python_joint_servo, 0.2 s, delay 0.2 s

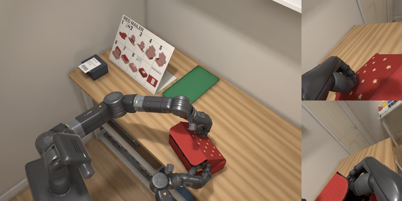R joints 72 31 -79 115 -16 -98 168, 605 -109 926, 92 35 -18, 36 -93 1, 0, tips 15 37 124, 21 52 125, 4 52 124, -12 50 122, -27 50 109. L joints 96 16 -68 67 64 -72 35, 677 26 940, -3 -14 -99, -96 27 0, 0, tips 16 -42 124, 21 -53 126, 4 -51 125, -13 -51 122, -28 -53 109. Torso joints 182. Base. Camera 148 -468 2045, 30 55 -78, 88 -48 -1
right.servo_j([1.250, 0.542, -1.372, 2.011, -0.273, -1.704, 2.926])
right.gripper.move(0.000)
right.move_thumb(0.015, 0.037, 0.124)
right.move_index(0.021, 0.052, 0.125)
right.move_middle(0.004, 0.052, 0.124)
right.move_ring(-0.012, 0.050, 0.122)
right.move_little(-0.027, 0.050, 0.109)
left.servo_j([1.682, 0.283, -1.193, 1.162, 1.126, -1.262, 0.616])
left.gripper.move(0.000)
left.move_thumb(0.016, -0.042, 0.124)
left.move_index(0.021, -0.053, 0.126)
left.move_middle(0.004, -0.051, 0.125)
left.move_ring(-0.013, -0.051, 0.122)
left.move_little(-0.028, -0.053, 0.109)
torso.move(0.182)
base.move(0.000, 0.000, 0.000)

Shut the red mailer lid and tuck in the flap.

right.servo_j([1.250, 0.543, -1.371, 2.012, -0.272, -1.703, 2.926])
right.move_thumb(0.016, 0.045, 0.121)
right.move_index(0.021, 0.048, 0.124)
right.move_middle(0.004, 0.051, 0.124)
left.servo_j([1.679, 0.285, -1.195, 1.166, 1.125, -1.264, 0.618])
left.move_thumb(0.019, -0.072, 0.108)
left.move_index(0.019, -0.033, 0.117)
left.move_middle(0.005, -0.042, 0.120)
left.move_ring(-0.013, -0.052, 0.122)
left.move_little(-0.027, -0.054, 0.109)
